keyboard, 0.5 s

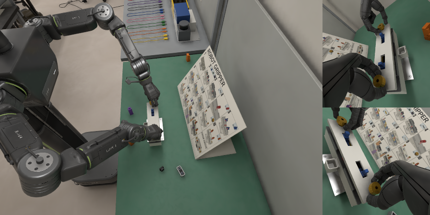R -89 789 368, -2 100 -2, 83 3 56, 26, tips 12 20 104, 20 59 105, 5 59 105, -8 35 48, -19 35 43. L -101 788 565, 0 100 2, -56 -2 83, 26, tips 13 -20 104, 20 -58 105, 5 -59 105, -8 -35 48, -18 -34 43. Base. Camera 912, -5 83 56, 100 7 0

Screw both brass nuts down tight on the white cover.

R> d1 q42 thumb 0 -1 0 ring 1 0 3 little 0 -1 3 L> r1 q43 index 0 -1 0 ring 0 1 5 little 0 1 4
